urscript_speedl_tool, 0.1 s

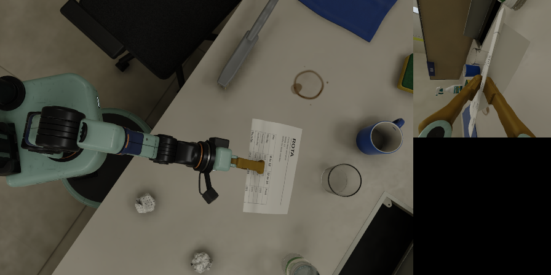R 108 855 29, 90 42 -14, -42 91 7, 2. Camera 1000, -1 99 11, 100 1 0

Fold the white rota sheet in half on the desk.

speedl(in_tool([0.005, 0.112, 0.052, 0.43, 0.04, -0.01]), a=5)
rq_move(243)
